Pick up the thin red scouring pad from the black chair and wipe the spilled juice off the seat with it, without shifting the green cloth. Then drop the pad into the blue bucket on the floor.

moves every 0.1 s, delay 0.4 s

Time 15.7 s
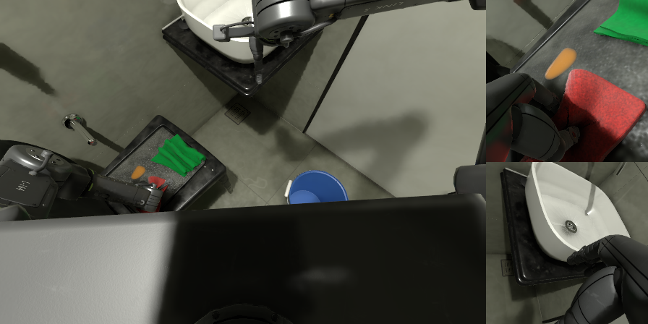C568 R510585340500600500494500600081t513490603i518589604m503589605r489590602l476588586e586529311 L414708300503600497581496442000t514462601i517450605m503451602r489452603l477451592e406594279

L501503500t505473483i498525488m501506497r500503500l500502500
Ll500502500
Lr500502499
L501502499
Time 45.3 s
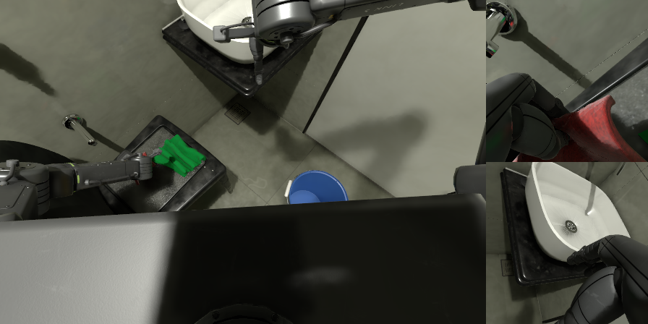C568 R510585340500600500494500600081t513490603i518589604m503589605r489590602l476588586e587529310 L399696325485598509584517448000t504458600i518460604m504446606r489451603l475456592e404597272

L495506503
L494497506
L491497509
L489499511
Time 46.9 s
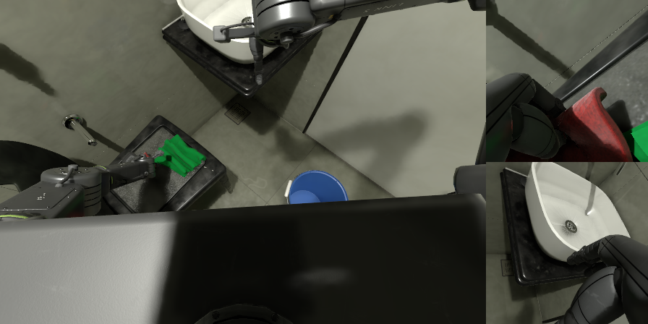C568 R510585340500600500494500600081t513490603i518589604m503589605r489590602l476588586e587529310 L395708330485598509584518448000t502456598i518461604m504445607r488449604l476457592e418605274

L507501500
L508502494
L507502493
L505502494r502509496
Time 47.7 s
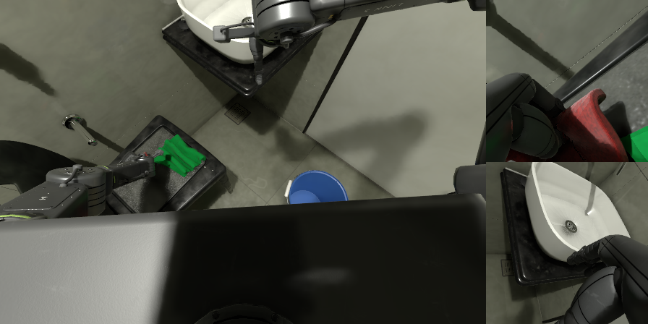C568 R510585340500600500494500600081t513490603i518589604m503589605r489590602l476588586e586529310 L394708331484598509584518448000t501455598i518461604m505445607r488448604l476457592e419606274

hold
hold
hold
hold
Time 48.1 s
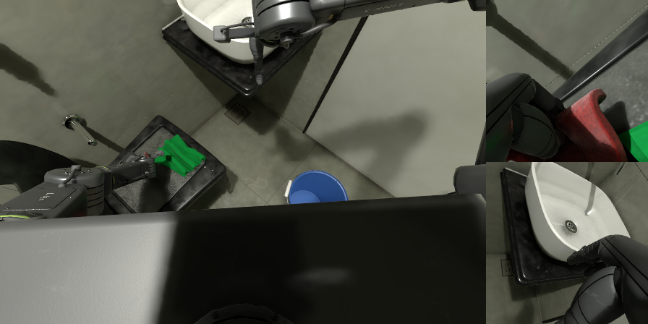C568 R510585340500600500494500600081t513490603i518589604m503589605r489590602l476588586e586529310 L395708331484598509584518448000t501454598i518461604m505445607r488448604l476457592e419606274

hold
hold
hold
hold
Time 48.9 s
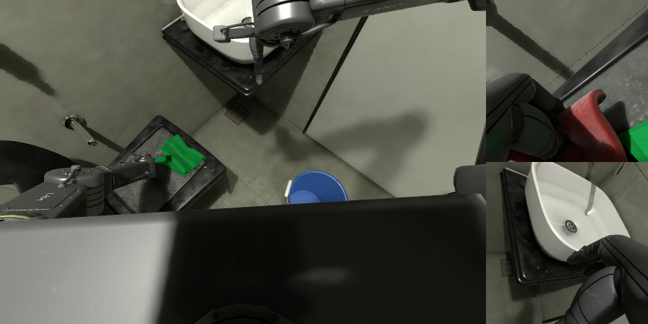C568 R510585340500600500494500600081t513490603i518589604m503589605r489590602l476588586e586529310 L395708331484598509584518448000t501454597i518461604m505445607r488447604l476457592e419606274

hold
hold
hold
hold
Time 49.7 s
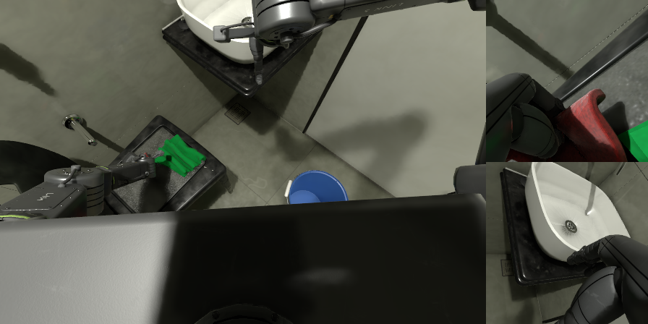C568 R510585340500600500494500600081t513490603i518589604m503589605r489590602l476588586e586529310 L395708331484598509584518448000t501453597i518461604m505445607r488447604l476457592e419606274

hold
hold
hold
hold
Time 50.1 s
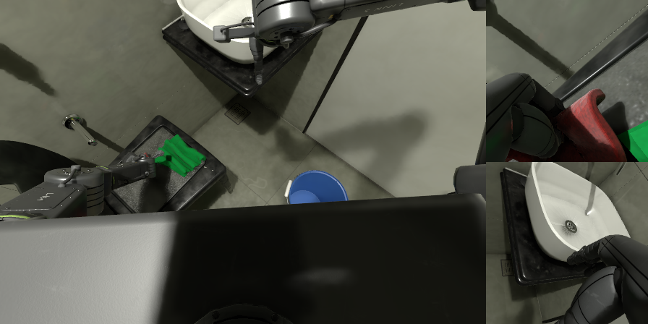C568 R510585340500600500494500600081t513490603i518589604m503589605r489590602l476588586e586529310 L395708331484598509584518448000t501453597i518461604m505445607r488447604l476457592e419606274

hold
hold
hold
hold
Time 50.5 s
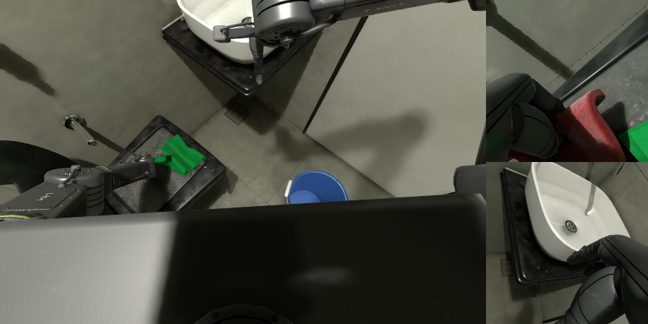C568 R510585340500600500494500600081t513490603i518589604m503589605r489590602l476588586e586529310 L395708330484598509584518448000t501452596i518461604m505445607r488447604l476457592e419606274

hold
hold
hold
hold
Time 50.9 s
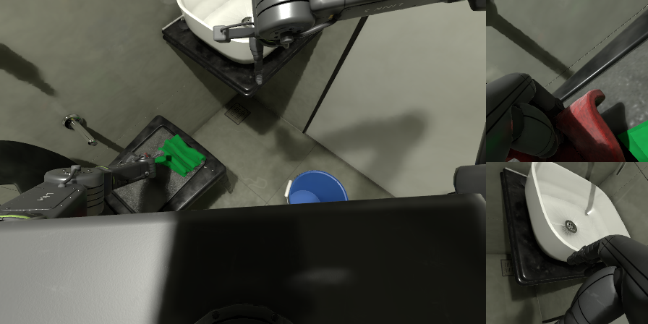C568 R510585340500600500494500600081t513490603i518589604m503589605r489590602l476588586e586529310 L395708330484598509584518448000t501452596i518461604m505445607r488447604l476457592e419606274

hold
L501494498
L503486496t515482490
L504473495
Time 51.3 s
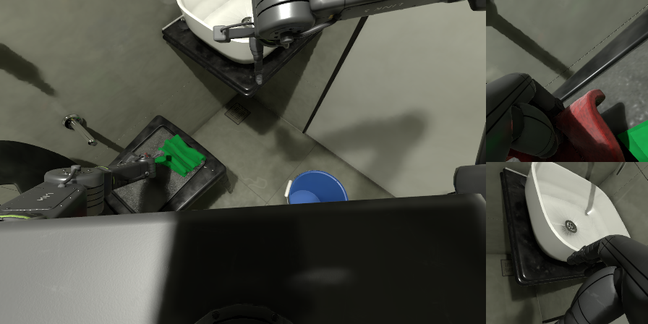C568 R510585340500600500494500600081t513490603i518589604m503589605r489590602l476588586e586529310 L395708330484598509584518448000t501451596i518461604m505445607r488447604l476457592e419606274

L505462494
L507450495
L509443498500502499500t515481489e456462494
L511438501500504499500e460460494
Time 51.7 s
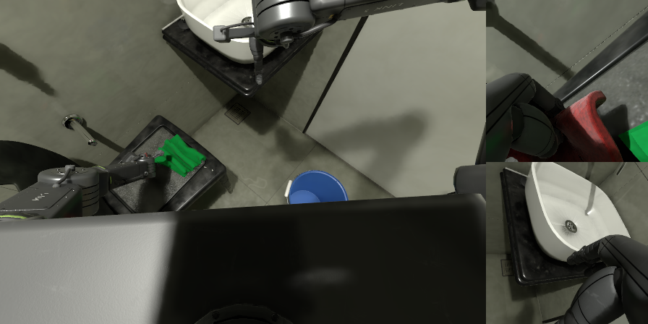C568 R509585340500600500494500600081t513490603i518589604m503589605r489590602l476588586e586529310 L395706330485598509584518448000t501452596i518461604m505445607r488447604l476457592e412603273

L513436503500507499500e465461494
L515440506500508499500e473466494
L516446509500508499500e480472496
L515457510500507500500e488479500
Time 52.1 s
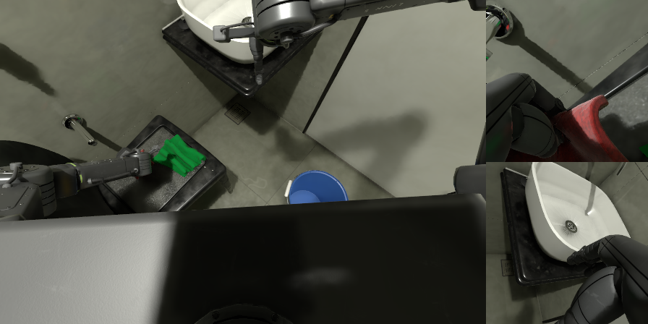C568 R510585340500600500494500600081t513490603i518589604m503589605r489590602l476588586e587529310 L398689329485598509583518448000t501453597i518461604m505445607r489447604l476457592e397590271

L513468510500505500500
L508480507500503500500
hold
hold
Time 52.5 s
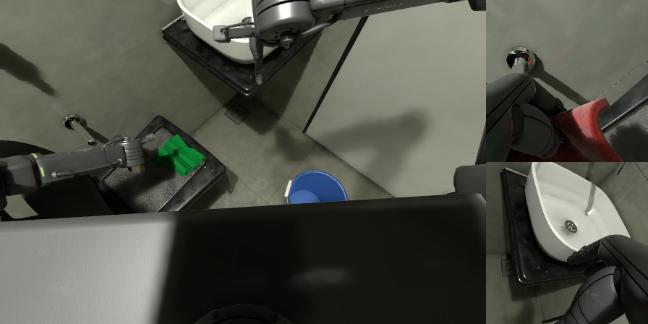C568 R510585340500600500494500600081t513490603i518589604m503589605r489590602l476588586e587529310 L403670331487599511579517440000t501453597i518461604m505445607r489448604l476457592e389580269

hold
hold
hold
hold
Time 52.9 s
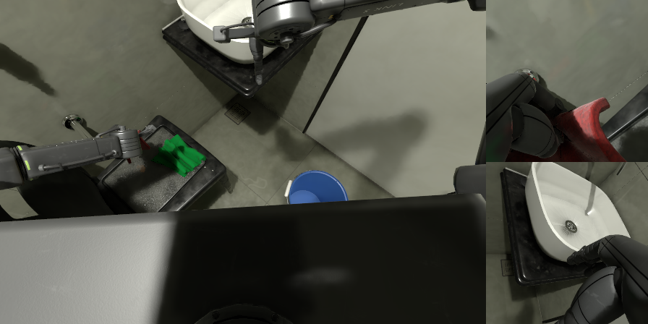C568 R510585340500600500494500600081t513490603i518589604m503589605r489590602l476588586e587529310 L406663333487599511576517438000t501453597i518461604m505445607r489448604l476457592e388578269

hold
hold
hold
hold
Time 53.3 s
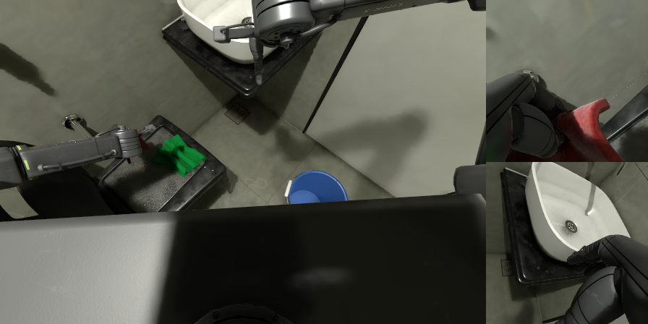C568 R510585340500600500494500600081t513490603i518589604m503589605r489590602l476588586e587529310 L406663334487599511576517438000t501453597i518461604m505445607r489448604l476457592e389578269

hold
hold
hold
hold
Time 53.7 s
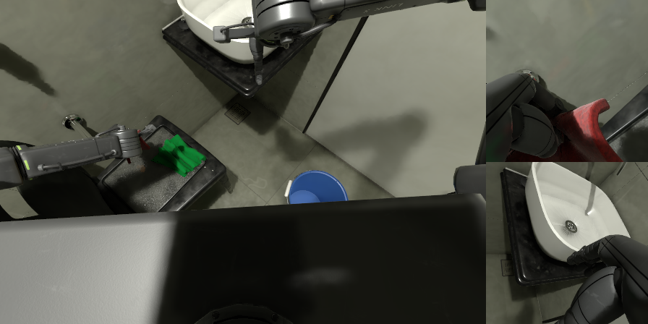C568 R510585340500600500494500600081t513490603i518589604m503589605r489590602l476588586e587529310 L406663334487599511576517438000t501453597i518461604m505445607r489448604l476457592e389578269

hold
hold
hold
hold
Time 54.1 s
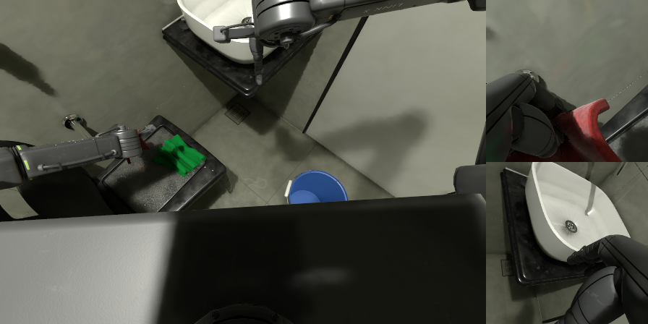C568 R510585340500600500494500600081t513490603i518589604m503589605r489590602l476588586e587529310 L406663333487599511576517438000t501453597i518461604m505445607r489448604l476457592e388578269

hold
hold
hold
hold
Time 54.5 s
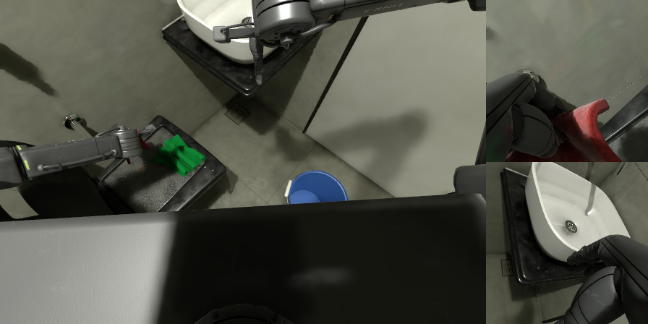C568 R510585340500600500494500600081t513490603i518589604m503589605r489590602l476588586e587529310 L406663333487599511576517438000t501453597i518461604m505445607r489448604l476457592e388578269

hold
hold
hold
hold
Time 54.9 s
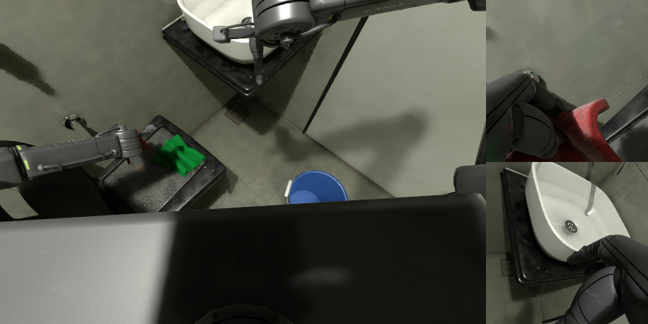C568 R510585340500600500494500600081t513490603i518589604m503589605r489590602l476588586e587529310 L406663333487599511576517438000t501453597i518461604m505445607r489448604l476457592e388578269

hold
Lt515480488
hold
hold
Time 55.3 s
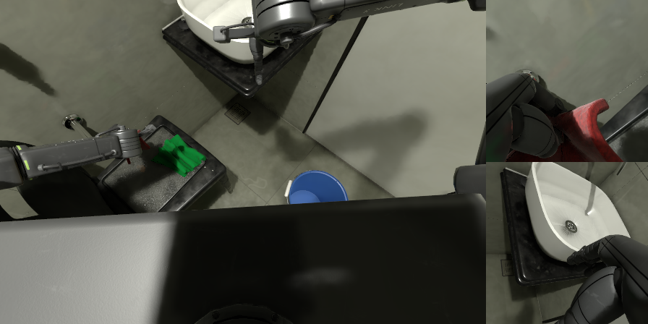C568 R510585340500600500494500600081t513490603i518589604m503589605r489590602l476588586e587529310 L406663333487599511576517438000t501453597i518461604m505445607r489448604l476457592e389578269

hold
hold
hold
hold
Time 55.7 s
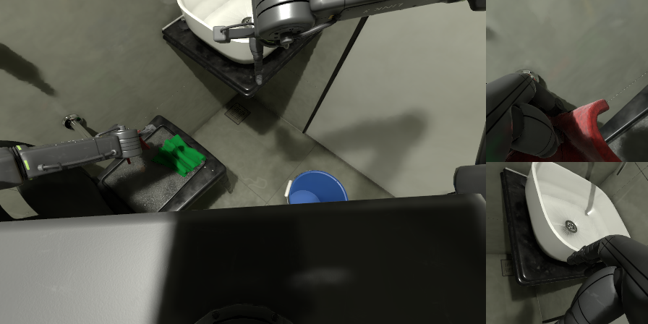C568 R510585340500600500494500600081t513490603i518589604m503589605r489590602l476588586e587529310 L406663333487599511576517438000t501453597i518461604m505445607r489448604l476457592e389578269

hold
hold
hold
hold
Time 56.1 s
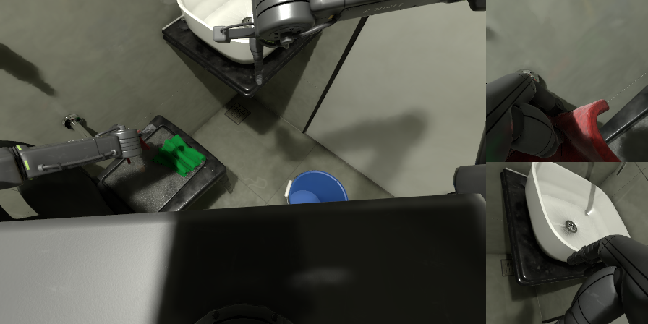C568 R510585340500600500494500600081t513490603i518589604m503589605r489590602l476588586e587529310 L406663333487599511576517438000t501453597i518461604m505445607r489448604l476457592e389578269

hold
hold
hold
hold
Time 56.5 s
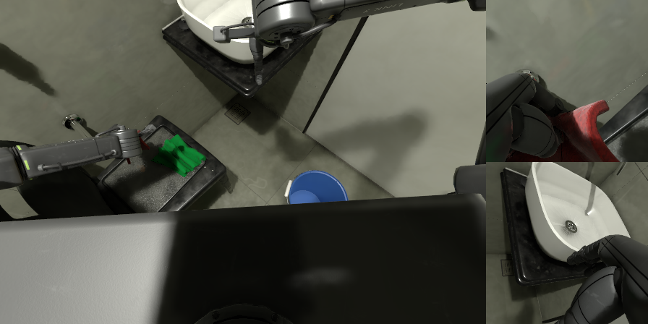C568 R510585340500600500494500600081t513490603i518589604m503589605r489590602l476588586e587529310 L406663333487599511576517438000t501453597i518461604m505445607r489448604l476457592e388578269

hold
Lt515480488r501509496
hold
hold
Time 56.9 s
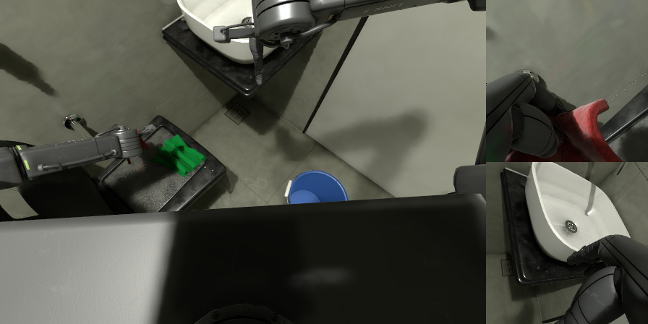C568 R510585340500600500494500600081t513490603i518589604m503589605r489590602l476588586e587529310 L406663333487599511576517438000t501453597i518461604m505444607r489448604l476457592e389578269

Lr502508497
hold
hold
hold
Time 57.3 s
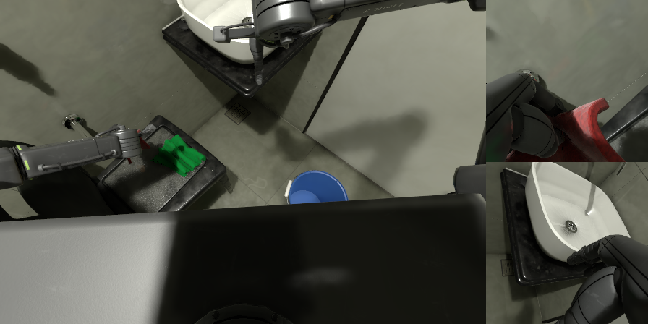C568 R510585340500600500494500600081t513490603i518589604m503589605r489590602l476588586e587529310 L406663333487599511576517438000t501453597i518461604m505444607r488449603l476457592e389578269

hold
hold
hold
hold
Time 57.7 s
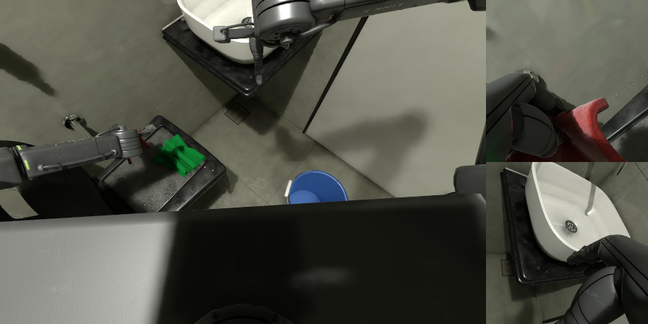C568 R510585340500600500494500600081t513490603i518589604m503589605r489590602l476588586e587529310 L406663333487599511576517438000t501453597i518461604m505444607r488449603l476457592e389578269

hold
hold
hold
hold
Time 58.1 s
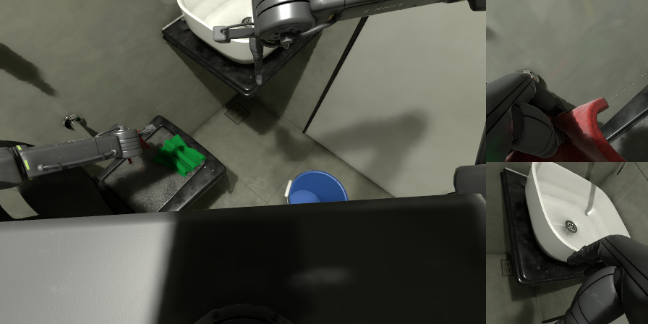C568 R510585340500600500494500600081t513490603i518589604m503589605r489590602l476588586e587529310 L406663333487599511576517438000t501453597i518461604m504444607r488450603l476457592e389578269

hold
hold
hold
hold
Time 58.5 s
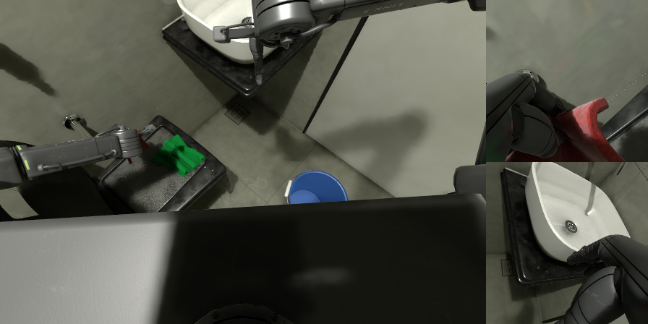C568 R510585340500600500494500600081t513490603i518589604m503589605r489590602l476588586e587529310 L406663333487599511576517438000t502453597i518461604m504444607r488450603l476457592e389578269

hold
hold
hold
hold
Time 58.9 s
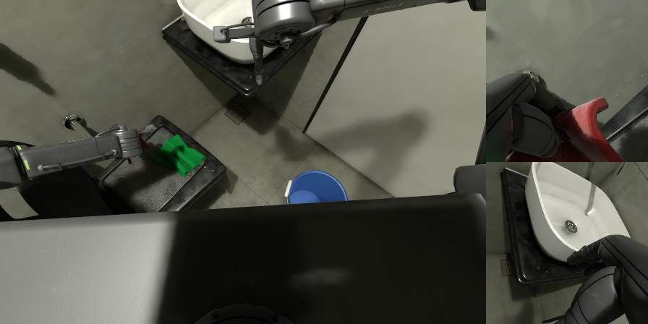C568 R510585340500600500494500600081t513490603i518589604m503589605r489590602l476588586e587529310 L406663333487599511576517438000t502453597i518461604m504444607r488449603l476457592e389578269

hold
hold
hold
hold
